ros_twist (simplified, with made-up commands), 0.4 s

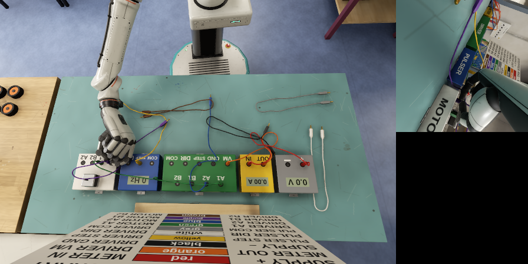R 834 -442 71, 81 -53 -27, 55 84 -1, 0, tips 22 55 154, 29 79 158, 9 64 89, -14 61 79, -32 60 72. Base. Camera 983 -98 774, -32 -2 -95, 7 100 -5

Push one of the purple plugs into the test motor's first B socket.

twist: {linear: {x: 0.002, y: -0.003, z: 0.012}, angular: {x: 0.00, y: 0.00, z: 0.00}}
gripper: {position: 0.001}
thumb: {thumb_x: -0.014, thumb_y: -0.037, thumb_z: 0.014}
index: {index_x: -0.004, index_y: 0.040, index_z: 0.020}
middle: {middle_x: 0.000, middle_y: 0.000, middle_z: 0.000}
ring: {ring_x: 0.000, ring_y: 0.000, ring_z: 0.000}
little: {little_x: 0.000, little_y: 0.000, little_z: 0.000}
cmd_vel: {linear: {x: 0.000, y: 0.000}, angular: {z: 0.000}}
